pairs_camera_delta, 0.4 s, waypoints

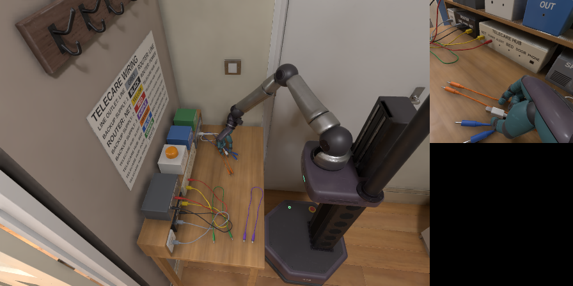R 63 49 1348, 21 93 30, -95 27 -16, 15, tips 15 26 125, 15 69 126, 6 43 74, -10 41 66, -22 39 59. Base. Camera 1845, -6 -68 -73

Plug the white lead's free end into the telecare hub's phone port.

position x=-1 y=+4 z=+6 rotation rx=+0.2 ry=-1.1 rz=-0.8 grip=-15 thumb thumb_x=+0 thumb_y=+8 thumb_z=+0 index index_x=+1 index_y=-13 index_z=+0 middle middle_x=+0 middle_y=+1 middle_z=+0 ring ring_x=+0 ring_y=+0 ring_z=+0 little little_x=+0 little_y=+0 little_z=-1 | base forward=+0 left=+0 turn_left=+0.0
